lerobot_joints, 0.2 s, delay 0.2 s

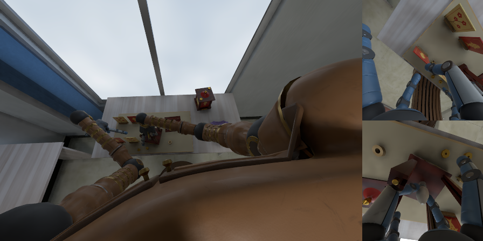R joints 7 23 -66 75 21 -85 13, 528 98 840, 0 0 -100, 75 66 1, 29, tips 0 -25 179, 118 0 176, 0 24 179, -116 0 177. L joints -33 16 61 99 -14 -106 131, 576 397 971, 0 0 -100, 95 -31 0, 24, tips 0 22 179, 145 0 158, 0 -21 179, -145 0 158. Torso joints 623. Camera 94 -20 1846, 41 -15 -90, -35 -94 0
{"right_j1.pos": 7.4, "right_j2.pos": 23.1, "right_j3.pos": -65.5, "right_j4.pos": 75.1, "right_j5.pos": 20.8, "right_j6.pos": -85.0, "right_j7.pos": 12.9, "right_grip.pos": 15, "right_thumb_x.pos": 0.0, "right_thumb_y.pos": -24.6, "right_thumb_z.pos": 179.1, "right_index_x.pos": 117.9, "right_index_y.pos": -0.3, "right_index_z.pos": 176.2, "right_middle_x.pos": -0.4, "right_middle_y.pos": 23.8, "right_middle_z.pos": 178.8, "right_ring_x.pos": -116.1, "right_ring_y.pos": 0.1, "right_ring_z.pos": 176.8, "left_j1.pos": -33.0, "left_j2.pos": 15.8, "left_j3.pos": 60.8, "left_j4.pos": 99.3, "left_j5.pos": -14.3, "left_j6.pos": -106.4, "left_j7.pos": 131.1, "left_grip.pos": 12, "left_thumb_x.pos": 0.0, "left_thumb_y.pos": 21.7, "left_thumb_z.pos": 178.6, "left_index_x.pos": 145.5, "left_index_y.pos": 0.0, "left_index_z.pos": 157.8, "left_middle_x.pos": 0.0, "left_middle_y.pos": -21.5, "left_middle_z.pos": 179.3, "left_ring_x.pos": -145.5, "left_ring_y.pos": 0.0, "left_ring_z.pos": 157.8, "t1.pos": 623.1}

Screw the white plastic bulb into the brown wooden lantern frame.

{"right_j1.pos": 7.4, "right_j2.pos": 23.1, "right_j3.pos": -65.5, "right_j4.pos": 75.0, "right_j5.pos": 20.9, "right_j6.pos": -84.9, "right_j7.pos": 12.8, "right_grip.pos": 18, "right_thumb_x.pos": 0.0, "right_thumb_y.pos": -28.6, "right_thumb_z.pos": 179.2, "right_index_x.pos": 117.7, "right_index_y.pos": -0.3, "right_index_z.pos": 176.8, "right_middle_x.pos": -0.4, "right_middle_y.pos": 27.5, "right_middle_z.pos": 178.8, "right_ring_x.pos": -115.7, "right_ring_y.pos": 0.1, "right_ring_z.pos": 176.9, "left_j1.pos": -33.0, "left_j2.pos": 15.7, "left_j3.pos": 60.8, "left_j4.pos": 99.3, "left_j5.pos": -14.3, "left_j6.pos": -106.4, "left_j7.pos": 131.1, "left_grip.pos": 12, "left_thumb_x.pos": 0.0, "left_thumb_y.pos": 21.5, "left_thumb_z.pos": 178.9, "left_index_x.pos": 145.6, "left_index_y.pos": 0.0, "left_index_z.pos": 157.6, "left_middle_x.pos": 0.0, "left_middle_y.pos": -21.3, "left_middle_z.pos": 179.3, "left_ring_x.pos": -145.6, "left_ring_y.pos": 0.0, "left_ring_z.pos": 157.6, "t1.pos": 623.0}
